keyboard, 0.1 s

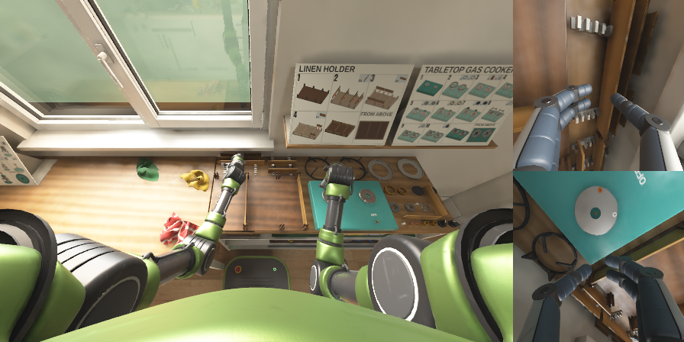R 338 746 401, 0 99 14, -52 12 -85, 19, tips 0 -19 145, 12 18 146, -12 18 147. L -97 833 556, -1 88 47, -2 -47 88, 27, tips 0 26 146, 12 -18 147, -12 -18 147. Base. Head 0 58. Camera 1699, 0 85 53, 100 0 0

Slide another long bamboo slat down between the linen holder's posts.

L> d1 f4 w6
